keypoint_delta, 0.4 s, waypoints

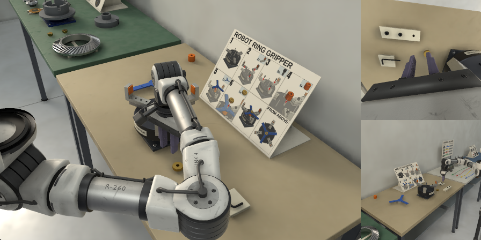R -28 647 733, 1 100 1, -76 0 65, 28. Base. Camera 796, 0 61 80, 100 -1 0

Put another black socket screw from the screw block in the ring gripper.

R514565433511501533489501461 B500500500
